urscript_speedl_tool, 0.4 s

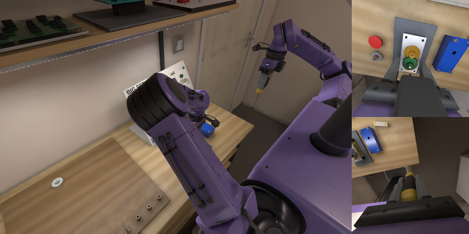R 387 383 629, 0 100 0, 73 0 68, 30. L 86 584 497, 0 100 0, 67 0 74, 53. Base. Camera 1523, 0 68 73, 100 -1 0

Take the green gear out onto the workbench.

speedl(in_tool([0.000, 0.000, 0.000, 0.00, 0.00, 0.00]), a=5) # right
rq_move(200) # right
speedl(in_tool([0.000, 0.000, 0.000, 0.00, 0.00, 0.00]), a=5) # left
rq_move(219) # left
set_base([0.000, 0.000, 0.000])
